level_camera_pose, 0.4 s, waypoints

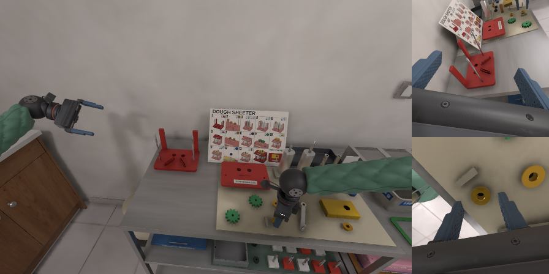R 281 655 371, 0 100 0, 48 0 88, 52. L -453 367 626, 95 31 8, -11 55 -83, 110. Base. Camera 1567, 0 59 81, 100 0 0
R570664343500600500548500588052 L387592406595531508489555417110 B500500500

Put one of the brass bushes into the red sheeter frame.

R570668343 L387592407
